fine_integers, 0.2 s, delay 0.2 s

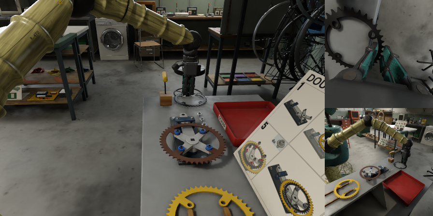R 924 -326 897, 0 0 -100, 81 59 0, 16. Base. Camera 75 -714 1312, 74 47 -48, 53 -85 0
92434,-32574,89718,14163,28030,65,1640,0,0,0

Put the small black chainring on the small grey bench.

92488,-32528,89366,14162,28028,58,29,-3,1,-2
